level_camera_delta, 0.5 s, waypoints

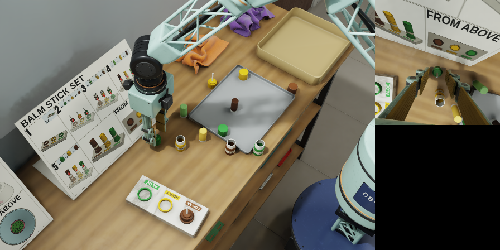R -95 1139 792, 1 100 0, 49 0 87, 50. Camera 1194, 0 81 58, 100 -1 0

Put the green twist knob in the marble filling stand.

R499522500500500500500
